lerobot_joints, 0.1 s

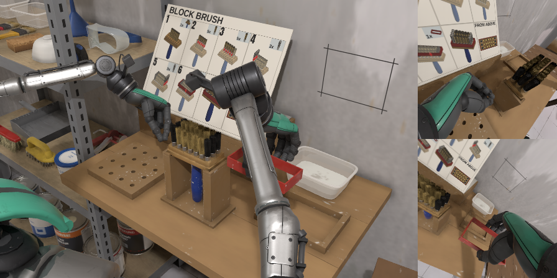R joints 78 62 -51 114 -117 88 -135, 529 -244 244, -1 1 -100, 100 -1 -1, 55, tips 15 11 124, 21 82 125, 4 82 125, -13 82 121, -28 78 109. L joints 79 42 -68 77 102 -59 23, 595 89 141, -36 -57 -74, -92 33 20, 0, tips 16 -44 124, 24 -51 125, 5 -47 123, -10 -43 56, -22 -42 51. Torso joints 229. Base. Camera -27 -575 692, 66 54 -53, 63 -78 -1
{"right_j1.pos": 78.0, "right_j2.pos": 61.7, "right_j3.pos": -50.5, "right_j4.pos": 114.1, "right_j5.pos": -116.8, "right_j6.pos": 87.9, "right_j7.pos": -135.0, "right_grip.pos": 58, "right_thumb_x.pos": 15.0, "right_thumb_y.pos": 11.4, "right_thumb_z.pos": 124.5, "right_index_x.pos": 21.1, "right_index_y.pos": 81.8, "right_index_z.pos": 125.4, "right_middle_x.pos": 4.2, "right_middle_y.pos": 81.7, "right_middle_z.pos": 125.2, "right_ring_x.pos": -12.7, "right_ring_y.pos": 81.7, "right_ring_z.pos": 121.4, "right_little_x.pos": -27.7, "right_little_y.pos": 78.2, "right_little_z.pos": 109.3, "left_j1.pos": 78.5, "left_j2.pos": 41.6, "left_j3.pos": -68.1, "left_j4.pos": 77.0, "left_j5.pos": 102.4, "left_j6.pos": -59.4, "left_j7.pos": 23.3, "left_grip.pos": 0, "left_thumb_x.pos": 16.0, "left_thumb_y.pos": -43.5, "left_thumb_z.pos": 124.0, "left_index_x.pos": 24.3, "left_index_y.pos": -50.5, "left_index_z.pos": 125.5, "left_middle_x.pos": 5.5, "left_middle_y.pos": -46.9, "left_middle_z.pos": 123.0, "left_ring_x.pos": -9.8, "left_ring_y.pos": -43.5, "left_ring_z.pos": 55.7, "left_little_x.pos": -21.9, "left_little_y.pos": -41.8, "left_little_z.pos": 51.2, "t1.pos": 229.1, "forward.pos": 0.0, "left.pos": 0.0, "turn_left.pos": 0.0}

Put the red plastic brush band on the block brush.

{"right_j1.pos": 83.0, "right_j2.pos": 53.3, "right_j3.pos": -51.7, "right_j4.pos": 109.9, "right_j5.pos": -117.9, "right_j6.pos": 92.5, "right_j7.pos": -134.5, "right_grip.pos": 42, "right_thumb_x.pos": 15.0, "right_thumb_y.pos": 25.5, "right_thumb_z.pos": 123.3, "right_index_x.pos": 21.0, "right_index_y.pos": 74.8, "right_index_z.pos": 125.1, "right_middle_x.pos": 4.8, "right_middle_y.pos": 76.7, "right_middle_z.pos": 124.4, "right_ring_x.pos": -12.6, "right_ring_y.pos": 78.9, "right_ring_z.pos": 121.3, "right_little_x.pos": -27.7, "right_little_y.pos": 78.1, "right_little_z.pos": 109.3, "left_j1.pos": 78.5, "left_j2.pos": 41.5, "left_j3.pos": -68.1, "left_j4.pos": 76.9, "left_j5.pos": 102.4, "left_j6.pos": -59.4, "left_j7.pos": 23.2, "left_grip.pos": 0, "left_thumb_x.pos": 16.2, "left_thumb_y.pos": -53.2, "left_thumb_z.pos": 120.4, "left_index_x.pos": 22.4, "left_index_y.pos": -45.1, "left_index_z.pos": 123.7, "left_middle_x.pos": 5.4, "left_middle_y.pos": -44.6, "left_middle_z.pos": 122.3, "left_ring_x.pos": -9.9, "left_ring_y.pos": -43.1, "left_ring_z.pos": 55.6, "left_little_x.pos": -21.3, "left_little_y.pos": -41.0, "left_little_z.pos": 51.8, "t1.pos": 229.2, "forward.pos": -0.1, "left.pos": 0.0, "turn_left.pos": 0.0}
